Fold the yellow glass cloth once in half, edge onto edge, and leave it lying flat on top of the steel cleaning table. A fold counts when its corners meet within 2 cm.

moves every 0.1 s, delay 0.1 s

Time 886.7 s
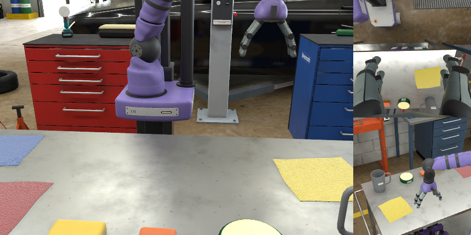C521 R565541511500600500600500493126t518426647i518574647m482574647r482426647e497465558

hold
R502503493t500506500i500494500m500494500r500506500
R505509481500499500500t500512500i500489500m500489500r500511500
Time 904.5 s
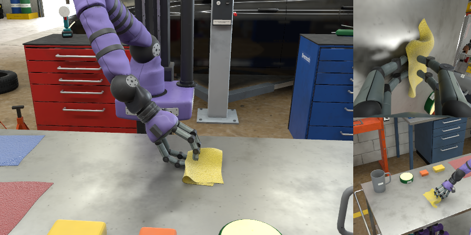C521 R506602458567573488572432487019t518483646i518518646m482518647r482485646e432495511

R499499500501500502500r500495501
R498499501501500506500
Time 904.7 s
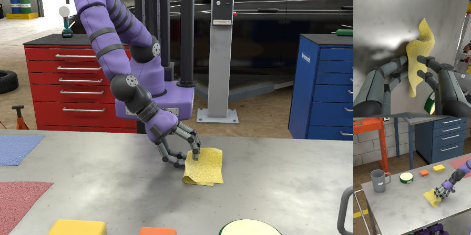C521 R506602458566574488573433487020t518482646i518518646m482518647r482483646e433494511

R497500501502500512500r500496501
R497500502503500517500r500497501
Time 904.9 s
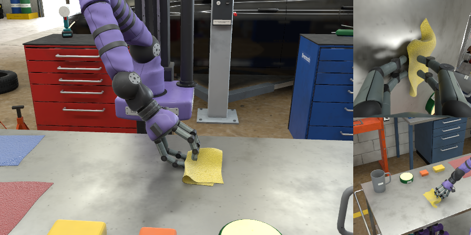C521 R505602458559580489579440486020t518482646i518518646m482518647r482482646e440490512

R497500501504500519500t500499501
R495500500504500519500r500498501
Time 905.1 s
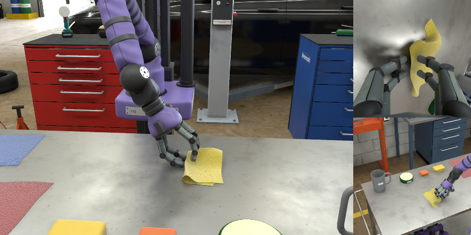C521 R504603458547588492586452484020t518482646i518518646m482518647r482481647e452485513

R494501501504500518500
R494501501503501518500r500499500
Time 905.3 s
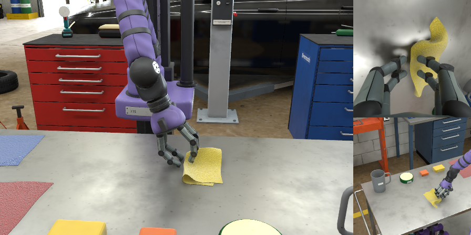C521 R502603458535593494592464483020t518482647i518518646m482518647r482480647e462482515

R495502501503500519500r500500501
R495502501504500519500
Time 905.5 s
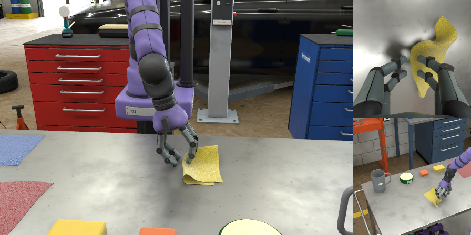C521 R501603459522598496596478483020t518482647i518518646m482518647r482480647e472481516

R494502502504500519500r500501500
R494499502503500516500
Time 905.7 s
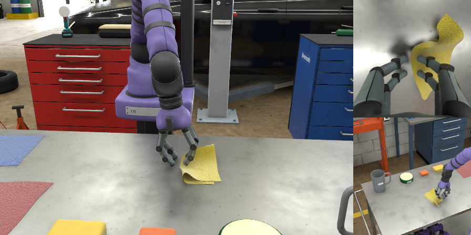C521 R499604459508600499598492482021t518481647i518518646m482518647r482481647e480482516

R495493501501500509500t500501499
R496487500
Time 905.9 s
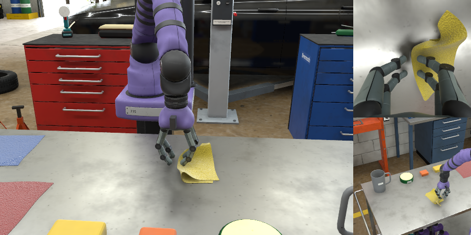C521 R497603459500600500598500482021t518482647i518518646m482518647r482481647e484482518

R500481500
R505480500
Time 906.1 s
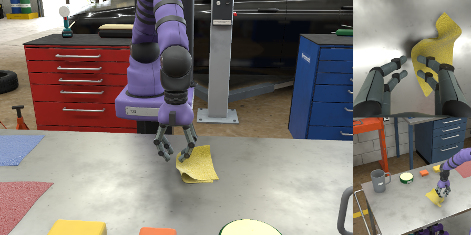C521 R497598459500600500598500482020t518482646i518518646m482518647r482481647e484480520

R508483499e505495508
R507489499
